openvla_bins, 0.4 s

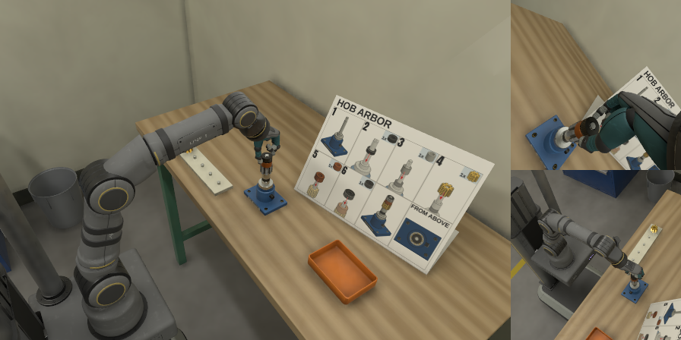R 30 -38 998, -1 77 64, 71 -45 55, 22, tips 13 15 105, 13 63 105, 5 36 63. Base. Camera 781, 1 -76 -65

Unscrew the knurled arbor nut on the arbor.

128 128 128 129 167 160 72 128 128 128 128 128 128 128 128 128 128 128 128
